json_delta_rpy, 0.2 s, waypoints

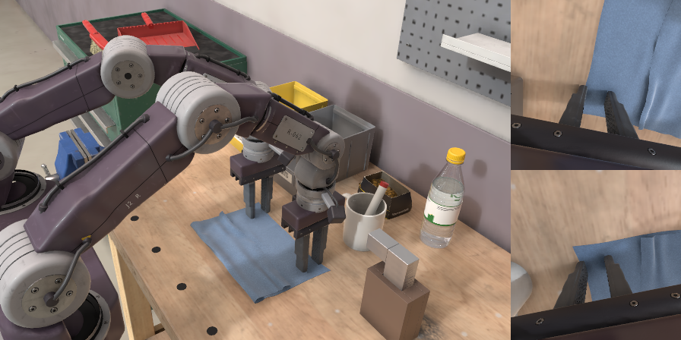R 524 -171 893, 0 0 -100, -100 -3 0, 27. L 527 21 893, 0 0 -100, -100 1 0, 28. Camera 43 -729 1582, 45 71 -55, 85 -53 0

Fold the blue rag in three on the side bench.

{"right": {"position": {"x": -2.0, "y": 0.4, "z": -2.9}, "rotation": {"roll": 0.0, "pitch": 0.1, "yaw": 0.0}, "grip": 0.20}, "left": {"position": {"x": -1.1, "y": -0.2, "z": -1.9}, "rotation": {"roll": 0.0, "pitch": 0.1, "yaw": 0.0}, "grip": 0.20}}
